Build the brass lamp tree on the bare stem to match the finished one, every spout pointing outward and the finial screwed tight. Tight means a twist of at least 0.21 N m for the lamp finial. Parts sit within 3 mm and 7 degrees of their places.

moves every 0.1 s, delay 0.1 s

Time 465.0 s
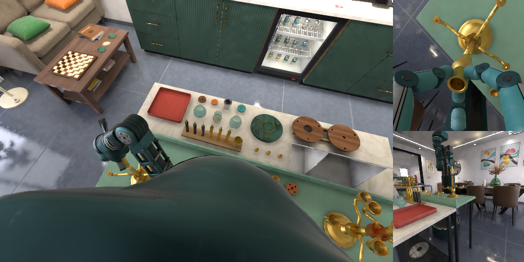C562 R429650301480598496598520501018t500484651i515508652m483510652e489642266

R501505499t499511494i478495489m524488485
Rt499511494i478495489m524488485
Rt499511494i478495489m524488485
Rt499511495i478495489m524488485
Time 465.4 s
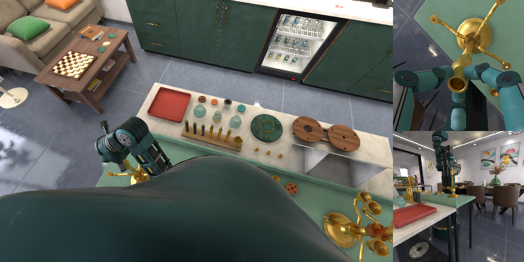C562 R429652301480598496598520500018t500484651i515508652m483510652e489642265

Rt499511495i478495489m524488485
Rt499511495i478495489m524488485
Rt499511495i478495489m525488485
R500501500t499511495i478496489m525488485
R500502500t499511495i478496489m524488485
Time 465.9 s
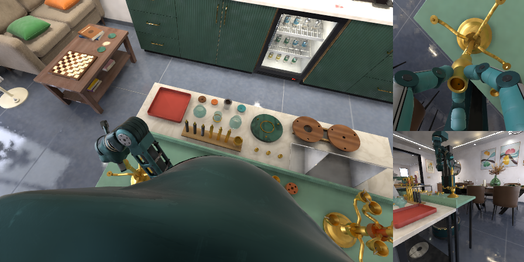C562 R429652301480598496598520500018t500484651i515508652m483510652e489642265

R500503500t499511494i478496489m524488485
R500503500t499511494i478496489m524488485
R500503500501500499500t499511495i478496489m524488485
R500503500t499511495i478496489m524488485
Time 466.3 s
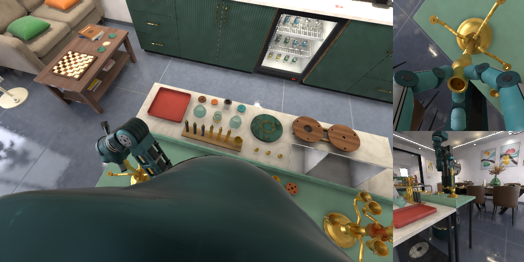C562 R429654301480598496598520500018t500484651i515508652m484510652e490642264

R500503500t499511495i478496489m524488485
R500503500t499511495i478496489m524488485
R500503499t499511495i478496489m524488485
R500503499t499511494i478496489m524488484
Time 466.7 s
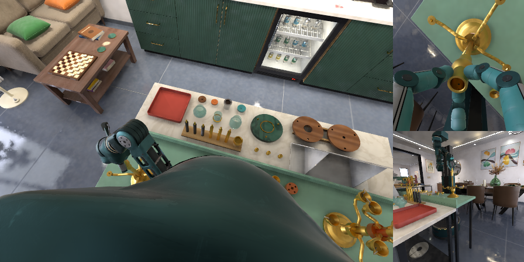C562 R428655301481598497598519500018t500484651i515508652m484510652e490643263

R500502500t499511494i478496489m524488484
R500501500t499511494i478496489m524488485
R500501500t499511495i478496489m523488486
R500502500t499511495i478496489m524488485
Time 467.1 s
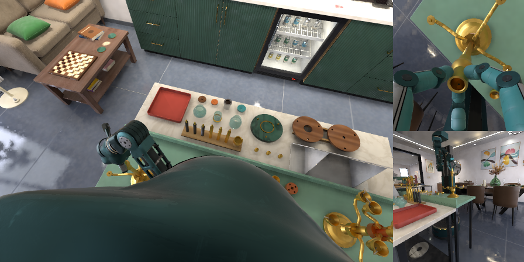C562 R428656301481598496598519500018t500484651i515508652m484509652e491643263

R500502500t499511495i478496489m524488485
Rt499511495i478496489m524488485
R501501500t499511495i478496489m524488485
R501501500t499511495i478496489m524488485
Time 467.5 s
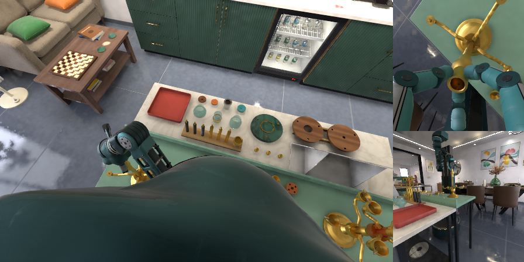C562 R428657301481598496598519500018t500483651i515508652m484509652e491643262

R500501500t499511495i478496489m524488485
R500501500t499511495i478496489m524488485
R500501500t499511495i478496489m524488485
R501501500t499511495i478497489m524488485
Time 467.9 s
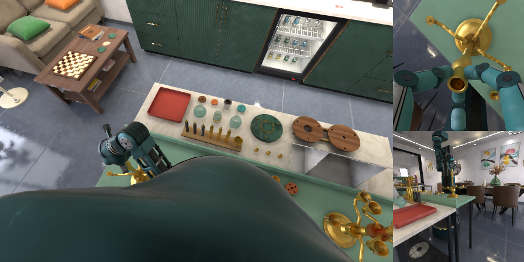C562 R428658301481598497598519500018t500483651i515508652m484509652e491643262

R501501500t499511495i478497490m524488486
R500501500t499511495i478497490m524488486
R500501500t499511495i478497489m524488485
R500501499t499511495i478497489m525488484
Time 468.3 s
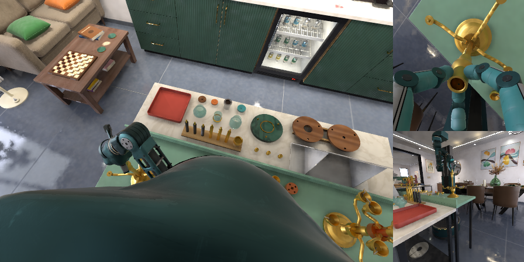C562 R428659301481598496598519500018t500484651i515508652m484509652e492643261

R500501499t499511495i478497489m524488484
R500501500t499511495i478497489m524488485
R500502500t499511495i478497489m524488485
Rt499511495i478497489m524488485
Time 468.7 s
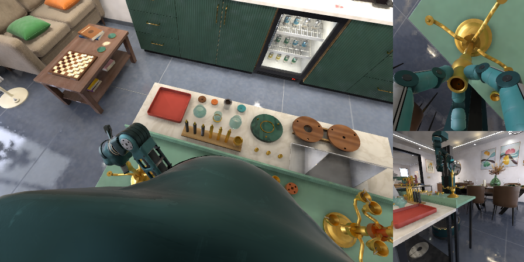C562 R428660301481598497598519500018t500484651i515508652m484509652e492643261

R500501500t499511495i478497489m524488485
R501501500t499510495i478497489m524488485
R501502500t499510495i478497489m524488485
Rt499511495i478497489m524488485
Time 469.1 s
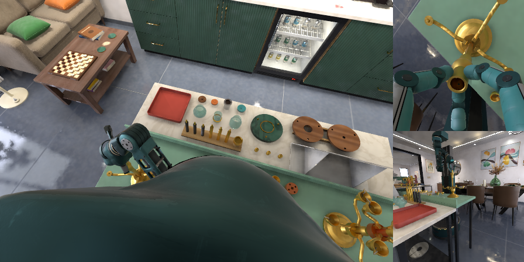C562 R428661301481598497598519500018t500483651i515508652m484509652e492643261

R500501500t499511495i478497489m524488485
R500501500t499510495i478497489m524488485
R500502500t499510495i478497489m524488485
Rt499510495i478497489m524488485
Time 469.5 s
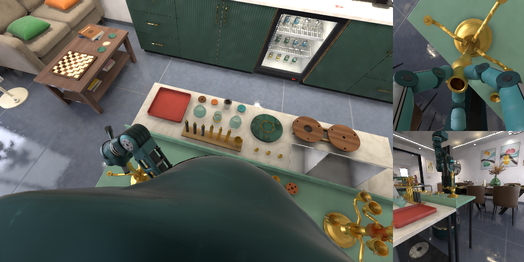C562 R428662301481598496598519500018t500483651i515508652m484509652e493643260

R500501500t499510495i478497489m524488485
R500501500t499510495i478497489m524488485
R501501499t499510495i478497489m524488485
R501501499t499510495i478497489m524488485
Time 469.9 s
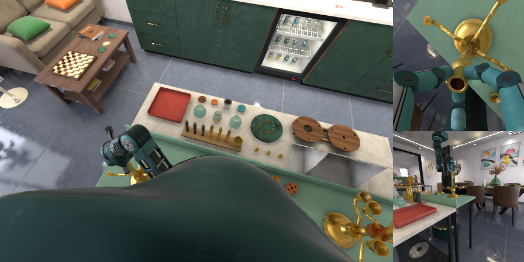C562 R428663301481598496598519500018t500483651i515508652m484509652e493643260

R500501500t499510495i478497489m524488485
R500501500t499510495i478498489m524488485
Rt499510495i478498489m524488485
Rt499510495i478498490m524488485
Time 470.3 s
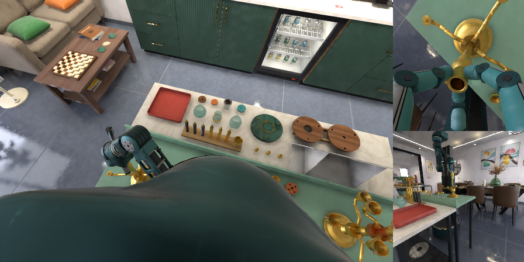C562 R428663301481598497598519500018t500483651i515508652m484509652e493644260

Rt499510495i479498490m524488485
Rt499510495i479498490m524488485
Rt499510495i479498490m524488485
Rt499510495i479498490m524488485
Rt499510495i479498490m524488485
R500502500t499510495i479498490m524488485
R500505499t499510495i479498490m524488485
R501507499t499510495i479498490m524488485
R501507499t499510495i479498490m524488485
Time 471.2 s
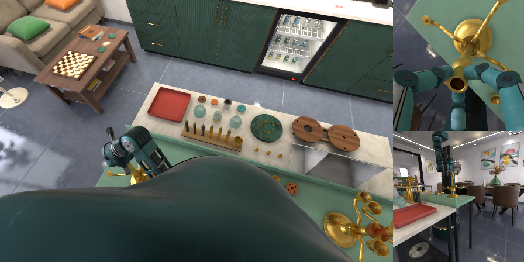C562 R428664301481598497598519500018t500483651i515508651m484509652e494644259

R501507500t499510495i479498490m524488485
R500508500t499510495i479498490m524488485
R500508500t499510495i479498490m524488485
R500508499t499510495i479498490m524488485
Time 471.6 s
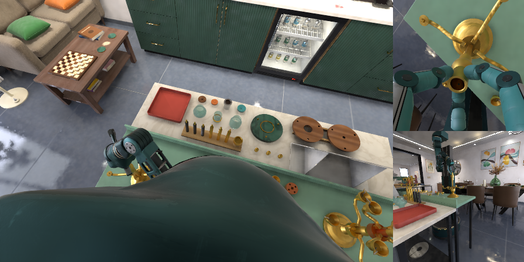C562 R428668301481598497598519500018t500483651i515508651m484509652e495644258

R500508500t499510495i479498490m524488485
R500509500t499510495i479498490m524488485
R501509500t499510495i479498490m524488485
R501508500t499510495i479498490m524488485
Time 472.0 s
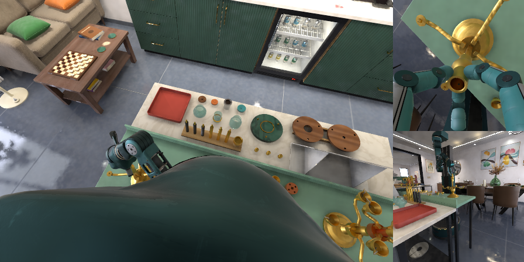C562 R428672301481598496598519500018t500483651i515508651m484509652e496644257

R501508500t499510495i479498490m524488485
R501509499t499510495i479498490m524488485
R501508499t499510495i479498490m524488485
R500508499t499510495i479498490m525488484
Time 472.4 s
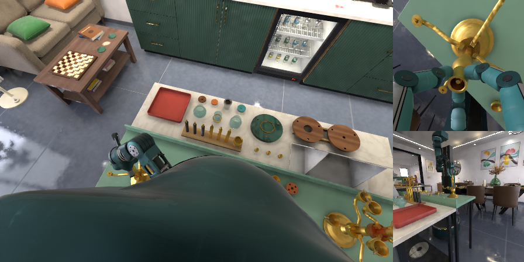C562 R428676301481598497598519500018t500483651i515508651m484509652e497644255

R500509499t499510495i479498490m525488484
R500509499t499510495i479498490m524488485
R500508499t499510495i479498490m524489485
R500508499t499510495i479497490m524488485
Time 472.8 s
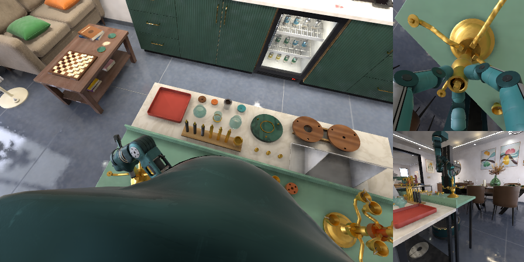C562 R428679301481598497598519500018t500483651i515508651m484509652e498644255

R501509499t499510495i479498490m524488485
R501509500t499510495i479498490m524488485
R501509499t499510495i479497490m525488484
R501508499t499510495i479498490m524488485
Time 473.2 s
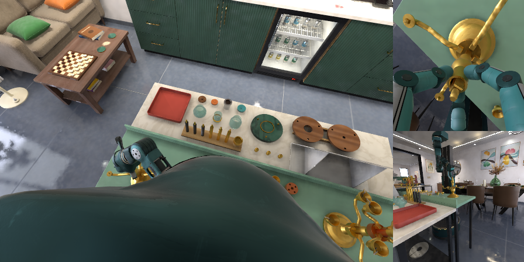C562 R428683301481598496598519500018t500483651i515508651m484509652e498645254

R501508499t499510495i479497490m524488485
R501509499t499511495i479497490m524488485
R501509498t499510495i479497490m524488485
R500509498t499510495i479497490m524488485
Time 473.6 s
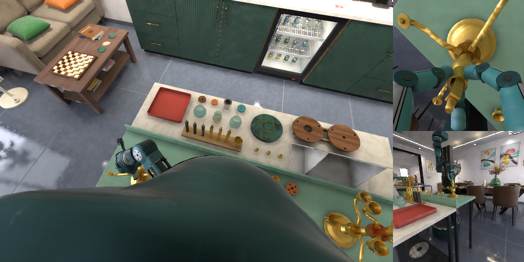C562 R428687301481598497598519500018t500483651i515508652m484509652e499645253

R500509498t499510495i479497490m524488485
R501508498t498511495i479497490m524488485
R501507499t498511495i479497490m524488485
R501506499t498511495i479497490m524488485
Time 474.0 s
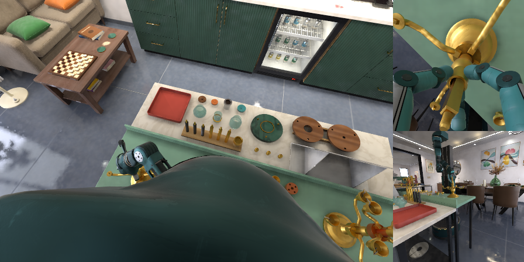C562 R428691301481598497598519500018t500483651i515508652m484509652e499645253

R500506499t498511495i479497490m524488485
R500505499t498511495i479497490m524488485
Rt498511495i479498490m524489485
Rt498510495i479497490m524489485
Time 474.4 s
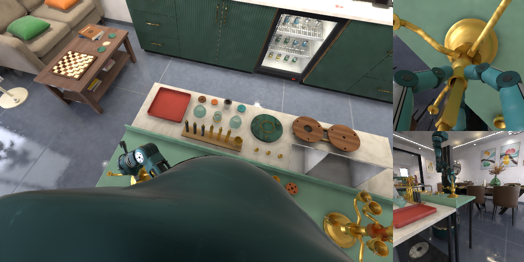C562 R428694301481598497598519500018t500483651i515508652m484509652e499645253

Rt498511495i479497490m524489485
Rt498511495i479497490m524489485
Rt498511495i479497490m524489485
Rt498511495i479497490m524489485
Rt498511495i479497491m524489486
R500501499t498511495i479497491m524489486
R500503499t498511495i479497490m524489485
R500504499t498511495i479497490m524489486
Rt498510495i479497490m524489486
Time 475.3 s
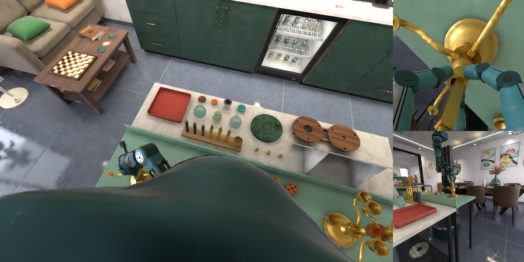C562 R428694301481598497598519500018t500483651i515509652m484509651e499645253

R500505499t498511495i479497490m523489486
R500506499t498511495i479497491m523489486
Rt498510495i480498491m524489486
Rt498511495i480498491m523489486
Rt498511495i480498491m523489486
Rt498511495i480498491m523489486
Rt498511495i480498491m523489486
Rt498511495i480498491m523489486
Rt499508496i484498493m518492490
R500504499t500503499i494499499m506497498
R500502499t500499500i500500501m500500501
R500501499t500499500i501501500m499500500
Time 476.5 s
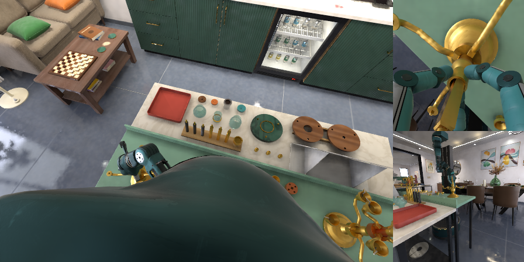C562 R428694301481598497598519500020t500483652i516509652m483510651e499645253

R500500500t500498500i501501499m499501500
R500499500t500498500i501501499m498501499
Rt500494500i505503500m495503500
Rt500488500i511507500m490506500
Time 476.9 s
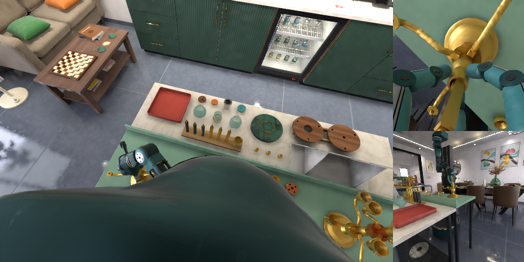C562 R428694301481598496598519500025t500480652i518510652m481511651e499645253

Rt500484501i514508501m486508501
Rt500482501i516509501m484509501
Rt500482500i516509500m483510500
Rt500482500i516509500m483510500
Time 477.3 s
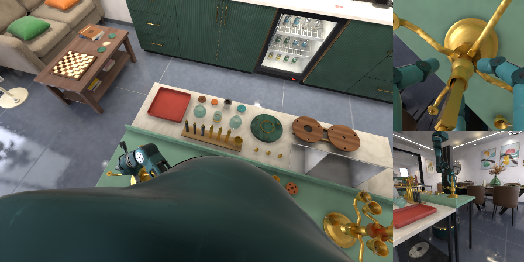C562 R428694301481598496598519500062t500460653i534520653m466520652e499645253

Rt500482500i516509500m484509500
Rt500483500i516509500m484509500
Rt500483500i516509500m484509500
Rt500482500i516509500m484509500
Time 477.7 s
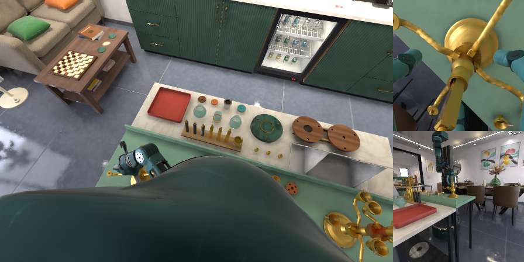C562 R428694301481598497598519500108t500437653i554531653m445532653e499645253

Rt500482500i516509500m484509500
Ri512507500
Rt500494499
hold
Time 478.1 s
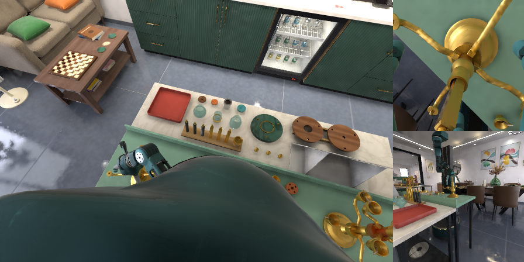C562 R428694301481598497598519500148t500417653i573542653m427542653e499645253

hold
R500494500t500510500i496497500m504498500
R500489500t500514501i491495500m509495500
R500484500t500512500i491495499m509495499
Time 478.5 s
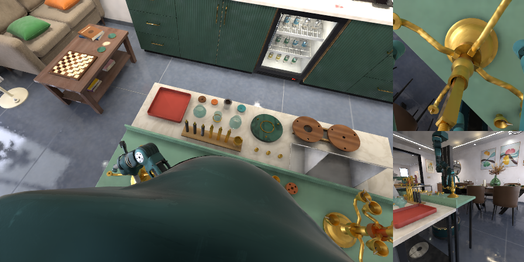C562 R428693301481598497598519500144t500422653i570541653m430541653e499645253

R500483500t500507500i492495499m509495499
R500482500t500504500i491495500m509495500
R500482500t500504500i490494500m510494500
R500481500t500504500i490494500m510494500
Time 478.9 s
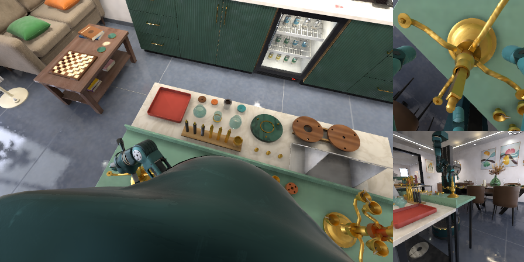C562 R428685301481598497598519500115t500433653i557533653m444533653e498645254

R500482500t500506500i491495500m510494500
R500482500t500507500i490494500m510494500
R500482500t500508500i490494500m509495500
R500482500t500508500i496498500m504498500
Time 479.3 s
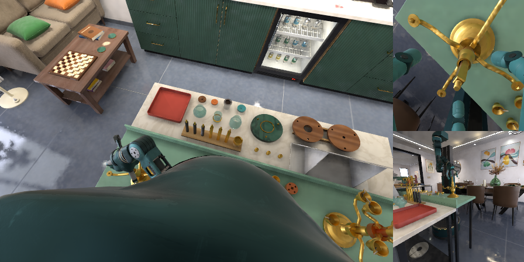C562 R428678301481598497598519500094t500440653i546527653m454526653e498645255

R501482500t500508500i496498500m503498500
R501482500t500508500
R500483500501499500500t500499500i495497500m505497500
R500485500503497501500t500505499i488493498m512493498
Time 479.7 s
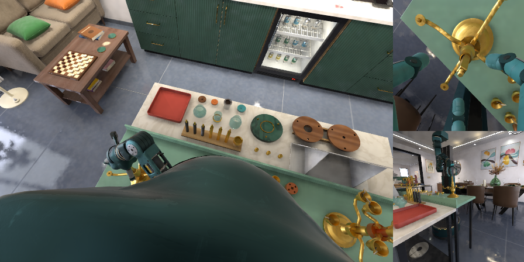C562 R428671301481598497598519500081t500450653i541524653m458524653e496644256

R500488500505494502500t500502500i499499500m501499500
R501489500507491502500t500504500i504502500m496502500
R503488501508490502500t500501500
R506489502510488502500
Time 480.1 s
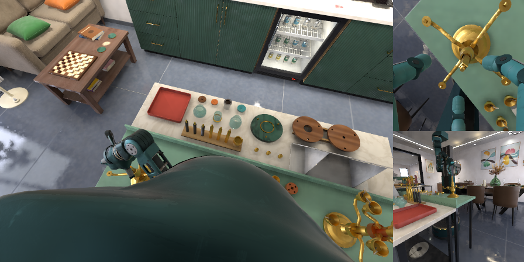C562 R428665301479598503597521511075t500452653i539522652m461523652e495644257

R509491503512487501500
R514495504513486500500
R518499506513486499500
R523505507513487497500
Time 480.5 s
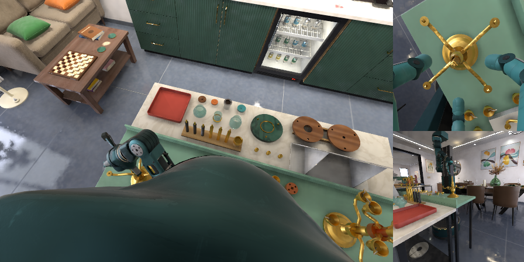C562 R434662303475595517592517535078t500453652i541524652m459524652e498645255

R527510508513487495500
R532515510513487493500
R536519513512488492500
R540524512512489491500
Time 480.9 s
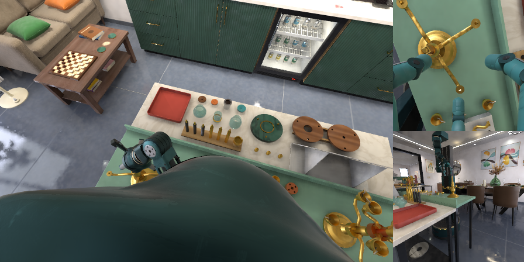C562 R445667307478593529585504552078t500453652i541524652m459524652e502645250

R542527511511489490500
R544529510510490488500
R544528510509490488500
R546528509509490488500
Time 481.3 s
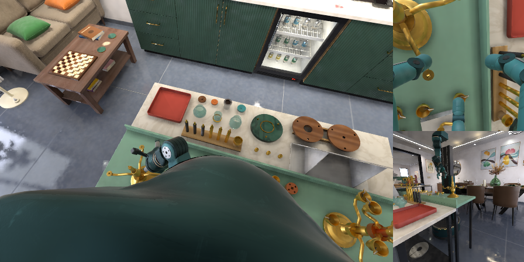C562 R462678312486591540576484563078t500453652i541524652m459524652e505645243

R548529509508491488500
R548527508507491487500
R548526506506490487500
R549525505505489487500
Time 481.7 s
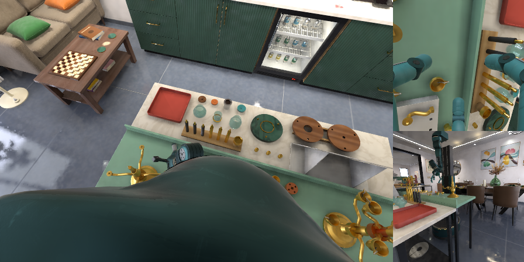C562 R482689316494588548562466570078t500453652i541524652m459524652e505644236

R551524504504488487500
R553522504503488486500
R555520505502487486500
R554517504501486487500
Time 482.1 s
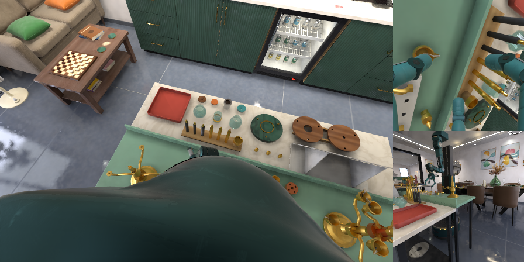C562 R503699317500585552542453577078t500453652i541524652m459524652e501644235

R553515502500485488500
R553513499499484488500
R554511497498484489500
R552508496498484489500
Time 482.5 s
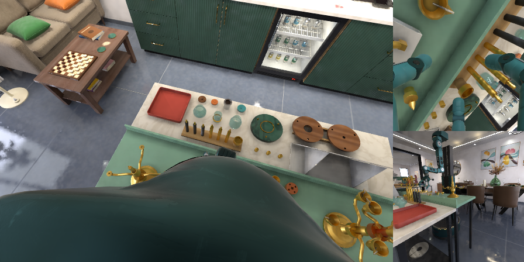C562 R525705317502585552516448584078t500453652i541524652m459524652e500645241

R550505496498483490500
R548504495497483491500
R548502495497483491500
R546500494497483491500
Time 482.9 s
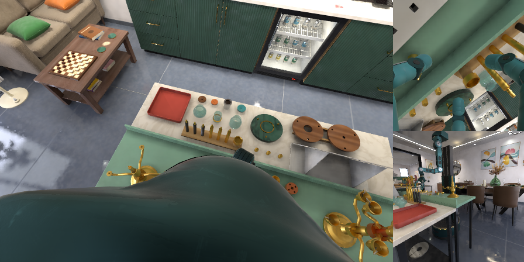C562 R545708314499587549489451586078t500453652i541524652m459524652e503645248

R544499493497482492500
R542497492497482492500
R541496492496482493500
R539495492496482493500
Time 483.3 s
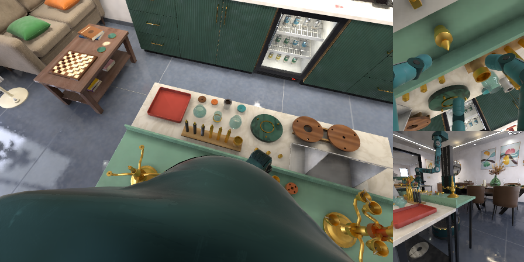C562 R563707311496589545462457582078t500453652i541524652m459524652e509645254

R538495492496482493500
R536495490495483493500
R535495488495483493500
R535494488495483493500
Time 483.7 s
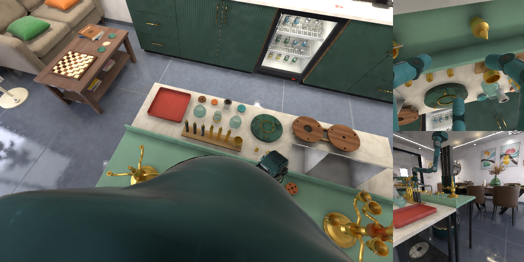C562 R578706306493592538439466572078t500453652i541524652m459524652e517643258

R534493488495482493500
R534493489494483493500
R533493488494483494500
R533492489493483494500
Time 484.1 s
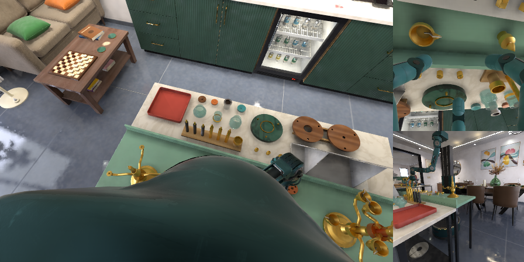C562 R592703301493595529420477556078t500453652i541524652m459524652e524641261

R530493489494484494500
R519496493496490495500
hold
R500499500
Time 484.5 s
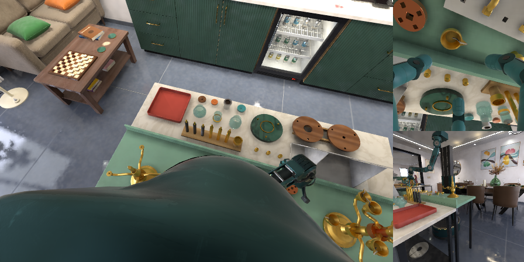C562 R602701297495598521410486541078t500453652i541524652m459524652e530639263

hold
hold
hold
R513497495497493498500
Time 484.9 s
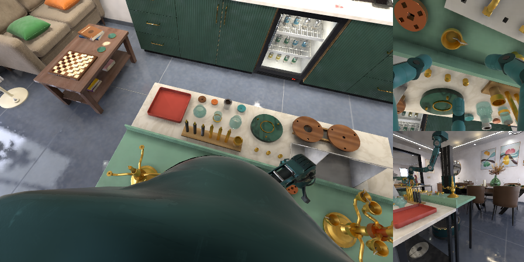C562 R602701297495598521410487541078t500453652i541524652m459524652e531639263

R526494490494487495500
R532491488492484494500
R530492488492484494500
R527492489493485494500
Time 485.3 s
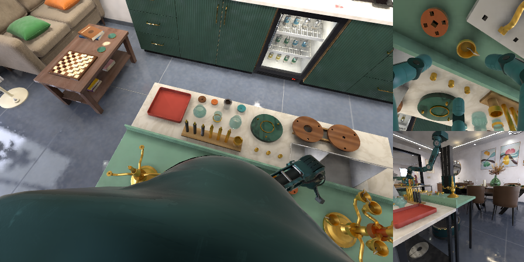C562 R612698293498599512404495526078t500453652i541524652m459524652e535637263

R524493490493487494500
R520494492494490495500
R516495494495492496500
R513496495496494496500
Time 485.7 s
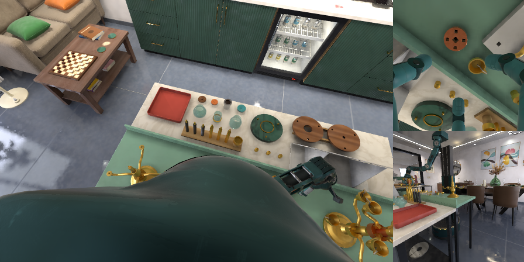C562 R622696289504600503400504509078t500453652i541524652m459524652e541635264

R510497495497495497500
R505499497
R502499499
hold
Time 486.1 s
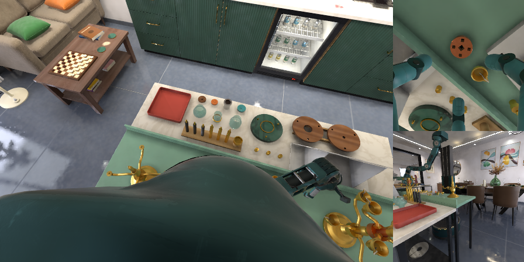C562 R625695288507600500400507503078t500453652i541524652m459524652e542634264

hold
R500502500
R500507500e499507500
R500514500e499515500
R500521500e499522500
